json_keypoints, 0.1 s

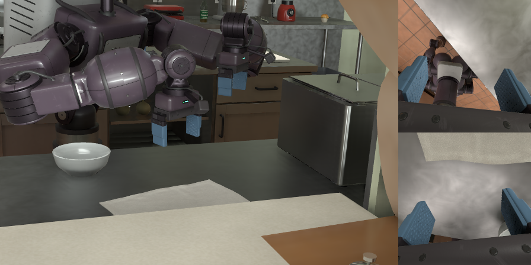R 589 -376 122, -1 6 -100, -34 -94 -5, 94. L 586 -36 174, 0 0 -100, 0 -100 0, 94. Camera 1205 -1596 521, -40 87 -28, 90 43 4
{"right": {"points": [589.6, -382.6, 241.4, 608.0, -322.1, 124.5, 569.0, -429.1, 118.7]}, "left": {"points": [585.9, -36.1, 294.3, 586.0, -93.1, 174.2, 585.9, 20.9, 174.3]}}

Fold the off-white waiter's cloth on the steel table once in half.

{"right": {"points": [602.0, -375.2, 241.0, 621.1, -318.2, 122.6, 581.3, -425.0, 119.6]}, "left": {"points": [586.4, -36.1, 294.0, 586.4, -93.0, 174.0, 586.3, 21.0, 174.0]}}
